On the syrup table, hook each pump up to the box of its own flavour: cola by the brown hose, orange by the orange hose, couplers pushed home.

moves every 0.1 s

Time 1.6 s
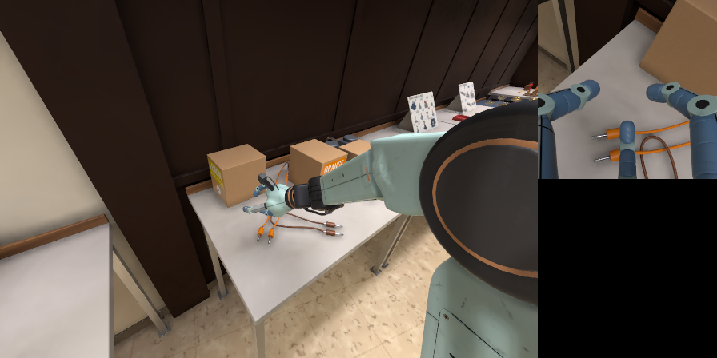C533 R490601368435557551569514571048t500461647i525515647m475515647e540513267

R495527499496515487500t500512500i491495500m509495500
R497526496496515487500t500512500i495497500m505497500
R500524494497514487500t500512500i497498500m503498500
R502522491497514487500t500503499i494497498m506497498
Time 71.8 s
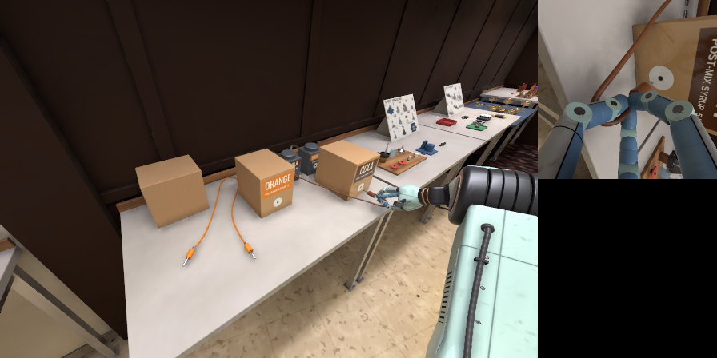C533 R616624403457559568522434572001t500493646i509504645m492507647e588546305

R503499499
hold
hold
R504500499503497498500
R505500500506494497500
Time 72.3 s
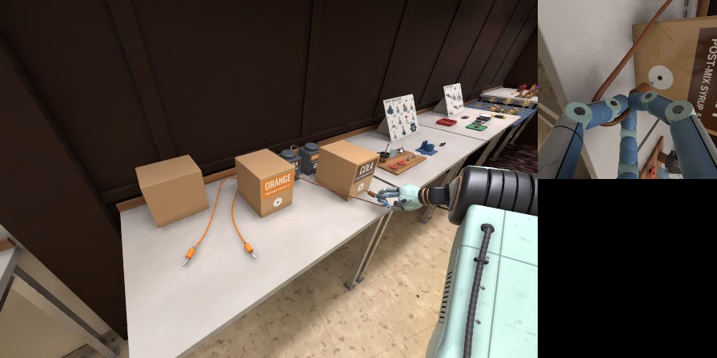C533 R616624403457558569521432571001t500493646i509504645m492506647e589547305

R506501500506493497500
R506501500506493497500
R506500500507493497500
R507500499506494497500i479489485
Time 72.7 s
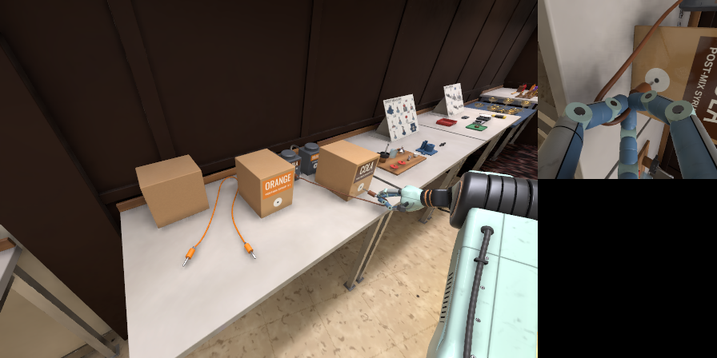C533 R617624403452553570511425565001t500493646i509504645m492506647e592550306

R506500499504496498500
hold
hold
hold
R504500500
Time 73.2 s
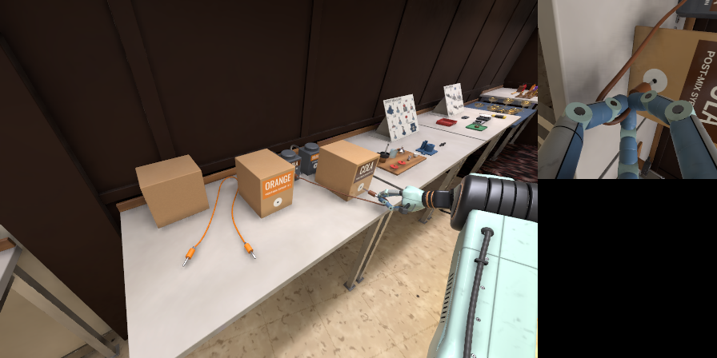C533 R618624403450551570508422562001t500493646i509503645m492506647e593551306

R503499501
R502499502
R500499503
R500500504
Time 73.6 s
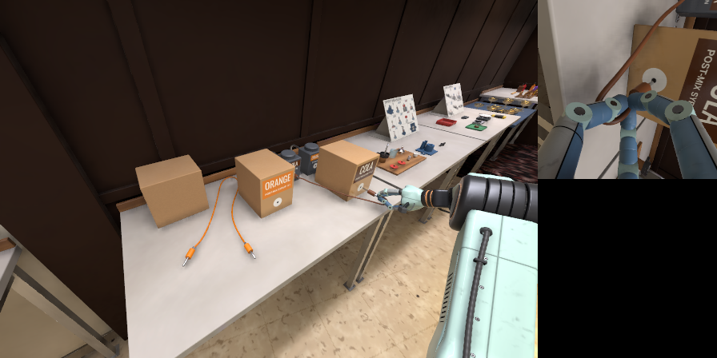C533 R617624405450551570508422563001t500493646i509503645m492506647e593552307

R500501505
R500501505
R499500504
R497499505
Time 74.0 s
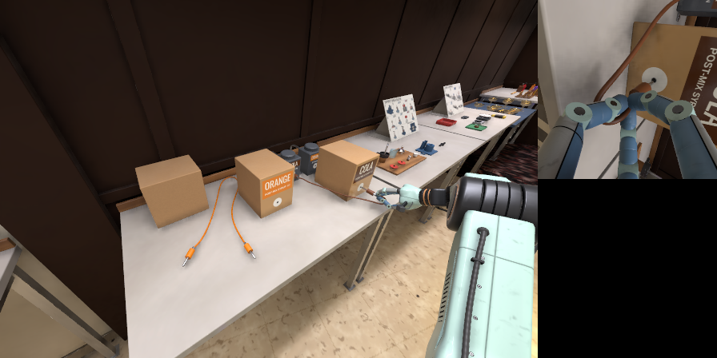C533 R617624406450551570507422563001t500493646i509503645m492506647e593553308

R496499507
R497499506
R498500502
Rt500513492i485493490m519487487
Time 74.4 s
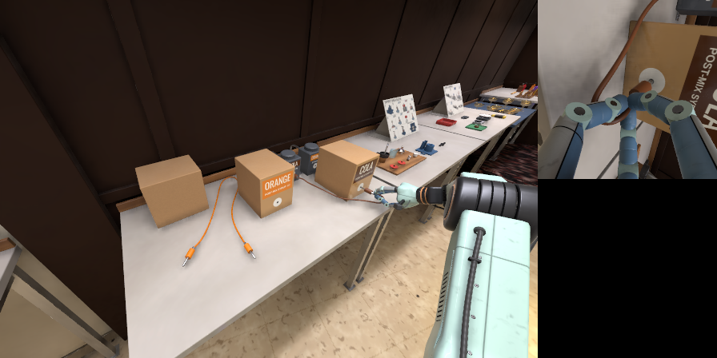C533 R616624408450552570507423563001t500493646i509503645m492506647e592553308

R500500500t500508496i491496495m513491492
hold
hold
hold
